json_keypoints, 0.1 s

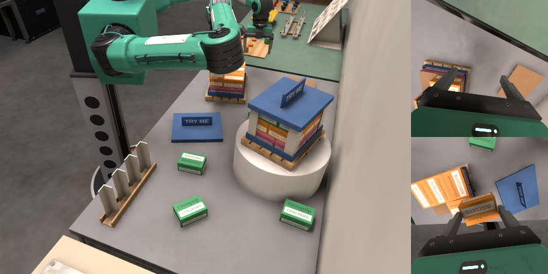R 418 -40 202, -1 -1 -100, -20 -98 1, 87. L 601 198 144, 0 1 -100, 100 -10 0, 103. Base. Camera 415 -1155 778, -3 75 -66, 100 4 0
{"right": {"points": [419.7, -39.2, 322.4, 428.5, 12.3, 201.8, 407.5, -92.7, 203.0]}, "left": {"points": [600.2, 197.1, 263.7, 661.9, 192.3, 143.9, 539.2, 204.4, 143.6]}, "base": [0.0, 0.0, 0.000]}

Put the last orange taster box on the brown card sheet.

{"right": {"points": [420.2, 23.5, 321.6, 426.4, 71.9, 201.5, 410.4, -25.1, 201.8]}, "left": {"points": [600.0, 196.9, 263.7, 661.8, 192.2, 143.9, 539.0, 204.3, 143.6]}, "base": [0.0, -0.1, 0.000]}
